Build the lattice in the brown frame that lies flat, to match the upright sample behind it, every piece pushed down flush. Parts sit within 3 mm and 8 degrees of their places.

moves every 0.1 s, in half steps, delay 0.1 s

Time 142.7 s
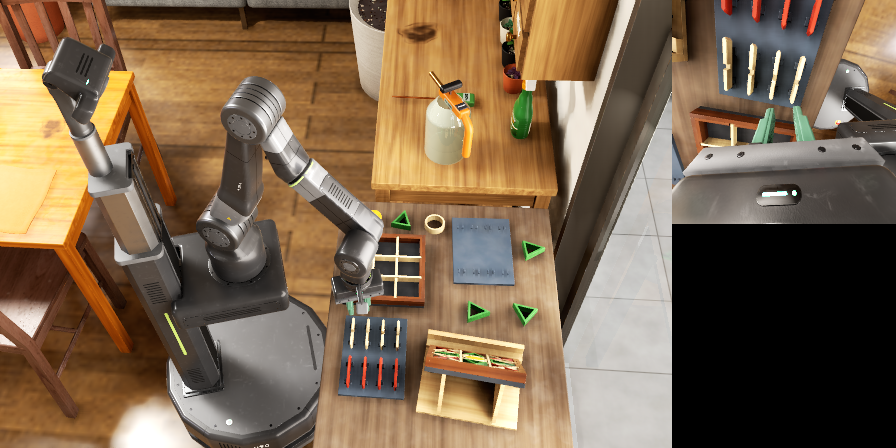C553 R489868461500600501401500487026e444739499

R485506464499532501500
R489510474499524501500
R493510484500516500500
R496506493
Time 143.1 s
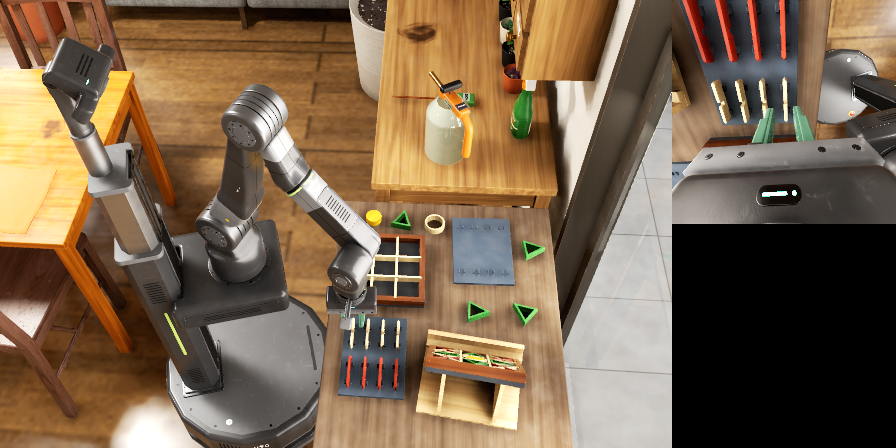C553 R487870455500600500400500506026e445740496

hold
hold
hold
hold
R497514503
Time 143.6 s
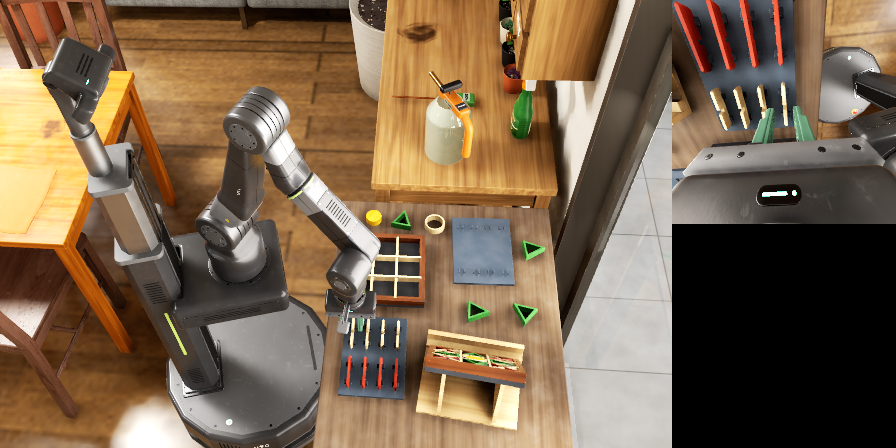C553 R486871454500600501400500510026e446740495

R497528503
R497530503
R499526501500500500474
R499518501
